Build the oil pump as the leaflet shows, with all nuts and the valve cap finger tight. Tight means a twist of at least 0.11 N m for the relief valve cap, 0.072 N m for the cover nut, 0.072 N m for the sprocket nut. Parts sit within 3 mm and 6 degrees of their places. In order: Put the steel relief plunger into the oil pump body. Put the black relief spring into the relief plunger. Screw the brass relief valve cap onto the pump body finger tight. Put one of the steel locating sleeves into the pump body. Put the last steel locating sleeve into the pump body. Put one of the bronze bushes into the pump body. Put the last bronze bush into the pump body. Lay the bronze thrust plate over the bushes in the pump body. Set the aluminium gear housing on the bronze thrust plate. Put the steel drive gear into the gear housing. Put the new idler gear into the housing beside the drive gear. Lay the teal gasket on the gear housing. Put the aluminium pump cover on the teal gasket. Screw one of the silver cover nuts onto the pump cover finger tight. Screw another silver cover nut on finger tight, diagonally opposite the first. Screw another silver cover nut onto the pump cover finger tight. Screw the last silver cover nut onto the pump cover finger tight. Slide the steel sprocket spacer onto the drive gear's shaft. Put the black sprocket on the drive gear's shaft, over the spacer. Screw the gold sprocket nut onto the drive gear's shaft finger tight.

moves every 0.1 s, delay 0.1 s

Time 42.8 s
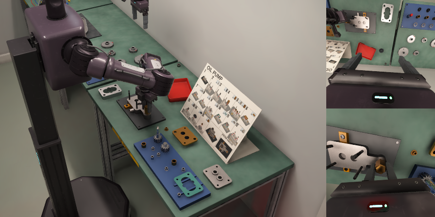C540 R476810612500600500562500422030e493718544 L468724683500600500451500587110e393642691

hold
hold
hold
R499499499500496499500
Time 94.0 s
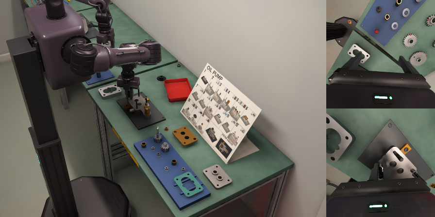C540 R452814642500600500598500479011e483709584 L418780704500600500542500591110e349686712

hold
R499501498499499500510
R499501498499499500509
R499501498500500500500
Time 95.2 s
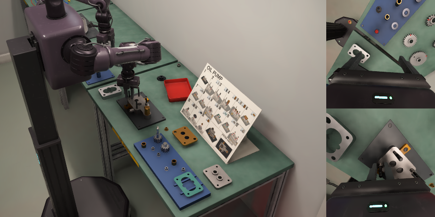C540 R452811642500600500598500479020e483707584 L418780704500600500542500591110e349686712

R502465490500498500500e509479493
R504468481500495500503
R507478469500492500500
R510490460500489500505
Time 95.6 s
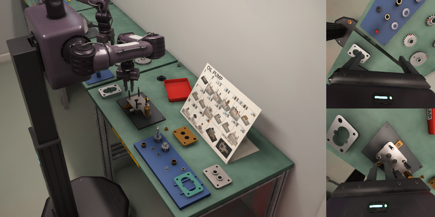C540 R453796638500600500598500483020e488698579 L418780704500600500542500591110e349686712

R513499453500487500500
R514504448500486500509
R514507447500485500500e513493456
R513509447499485500503e509493458
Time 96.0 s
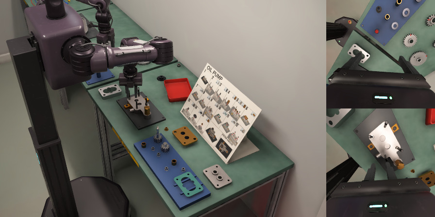C540 R459795615500600500600500505029e497694557 L418780704500600500542500591110e349686712

R513509448499486500500e507496454
R513509448500486500500e503495451
R513509448500486500500e500496448
R513509448500486500503e494503442
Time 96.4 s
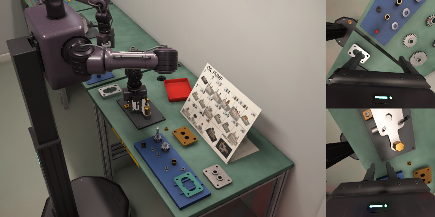C540 R465799592500600500596500527032e498692535 L418780704500600500542500591110e349686712

R513509448500486500500e486512434
R513510448500485500500e477516431
R513512452500486500500e474510440
R511513457500488500500e473506452
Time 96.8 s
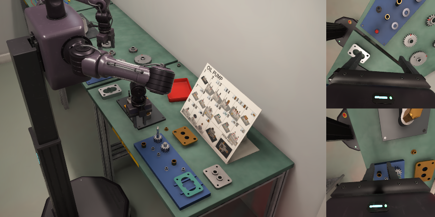C540 R470803572500600500589500545035e492696512 L418780704500600500542500591110e349686712

R508513468500491500500e479504467
R506512479500494499500
R503510490
R500507496
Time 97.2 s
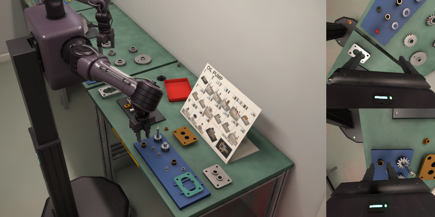C540 R474809558500600500582500557035e483698496 L418779704500600500542499591110e349686712

R499504499
hold
hold
hold
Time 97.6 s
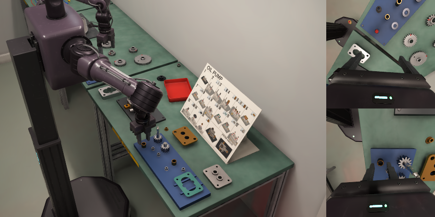C540 R475811557500600500582500557035e483699496 L418780704500600500542500591110e349686712

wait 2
R500499500
hold
R499500500
R499500500
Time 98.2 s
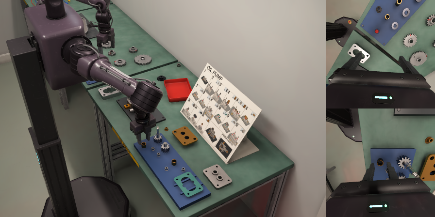C540 R475811557500600500582500557035e483699496 L418780704500600500542500591110e349686712

hold
hold
R499502499
R499504499
R498508499
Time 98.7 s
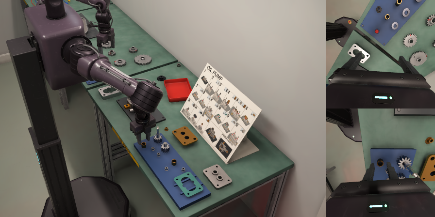C540 R475812557500600500582500557035e483699496 L418780704500600500542500591110e349686712

R498510500
R499509500e501508504
R499506500500500501500e499508500
R499503498
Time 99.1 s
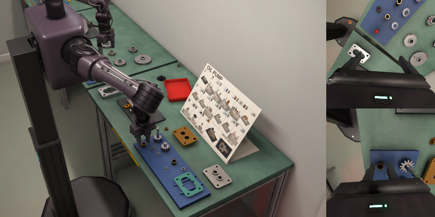C540 R474816557500600500582500557035e483702497 L418780704500600500542500591110e349686712

hold
hold
R499499500500500500464
hold
hold
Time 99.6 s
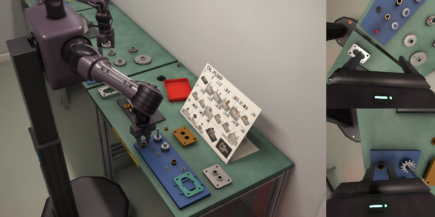C540 R474816557499600500582501557035e483702497 L418780704500600500542500591110e349686712

hold
hold
R499500499
hold
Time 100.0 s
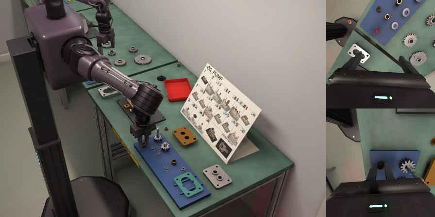C540 R474816557499600500582501557021e483702497 L418780704500600500542500591110e349686712

hold
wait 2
R499494500
R499488503
R498482512
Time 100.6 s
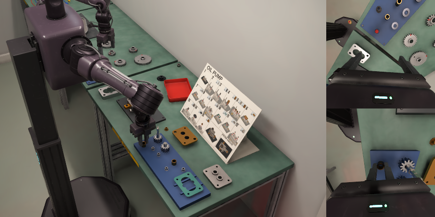C540 R474815558499600500582501557020e483702497 L418780704500600500542500591110e349686712

R496479522
R494480534
R492482545e525502546
R491484550e525501556
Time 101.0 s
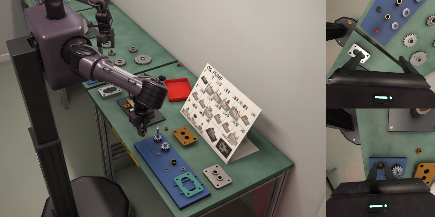C540 R472805572499600500582501557020e490702509 L418779704500600501542499591110e349686712

R491486553
R489487553
R489486552
R490486552e504494561
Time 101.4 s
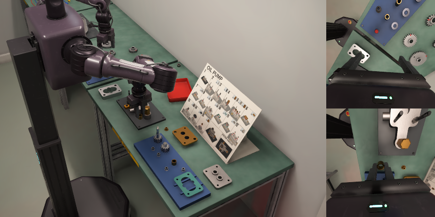C540 R468800594499600499582501557020e496703529 L418780704500600500542500591110e349686712

R490488552e501486560
R490491553
R491494553e490494554
R491501550e486492553
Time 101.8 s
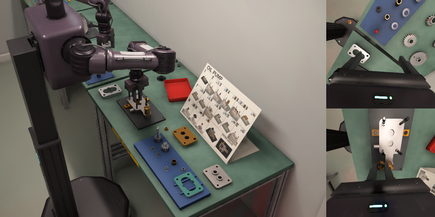C540 R464796618499600499582501557020e497700555 L418780704500600500542500591110e349686712

R492508545e483500547
R493517535
R495523525
R498524512
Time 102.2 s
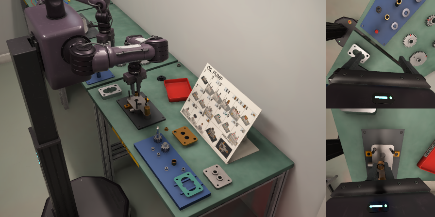C540 R461801637499600499582501557020e490700575 L418780705500600500542500591110e349686712

R499521504
R500515499e496515501
R500509498e497510501
hold
